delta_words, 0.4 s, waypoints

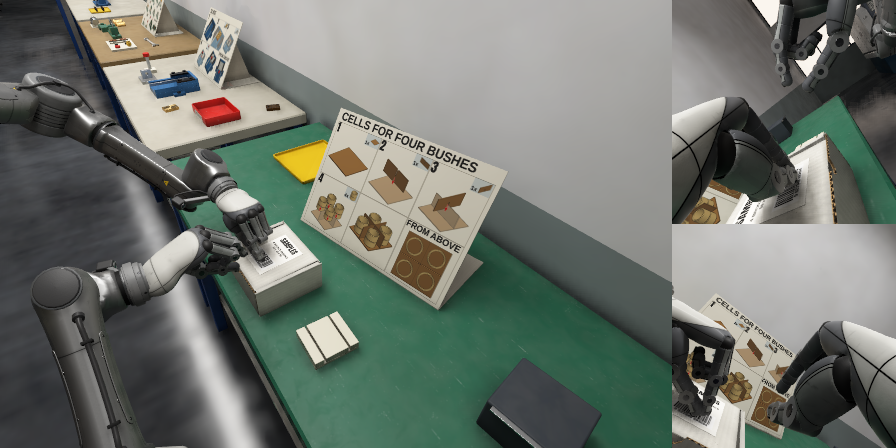R -172 464 472, 65 64 41, 54 -77 35, 4, tips 16 36 134, 17 65 135, 7 47 80, -11 43 71. L -157 539 562, 40 82 -42, -56 58 59, 0, tips 18 -48 133, 18 -57 136, 7 -48 67, -11 -47 60. Base. Camera 624, 0 63 78, 100 0 0

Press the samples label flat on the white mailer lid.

R right 1 down 1 tipaway 0 close 1t500500500i500500500m500500500r500500500 L up 15 tipaway 0t503474487i507533483m500500500r499500500 B500500500
